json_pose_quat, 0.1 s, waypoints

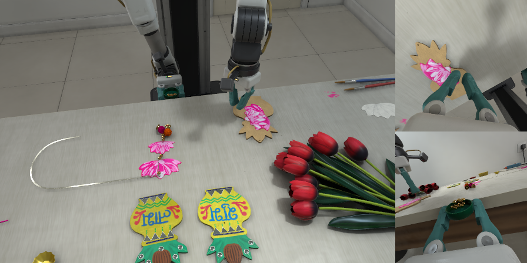R 480 -95 741, 98 0 18, 0 -100 0, 41. L 598 63 798, 6 -8 -100, -79 -61 0, 4. Camera 1174 -99 1311, -69 7 -72, 14 99 -3
{"right": {"position": [0.480, -0.095, 0.741], "rotation": [0.002, -0.639, -0.001, -0.769], "gripper": 0.041}, "left": {"position": [0.598, 0.063, 0.798], "rotation": [0.022, 0.896, -0.442, 0.045], "gripper": 0.004}}

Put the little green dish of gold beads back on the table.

{"right": {"position": [0.477, -0.086, 0.750], "rotation": [0.002, -0.660, -0.001, -0.752], "gripper": 0.034}, "left": {"position": [0.608, 0.082, 0.797], "rotation": [0.021, 0.913, -0.404, 0.050], "gripper": 0.008}}
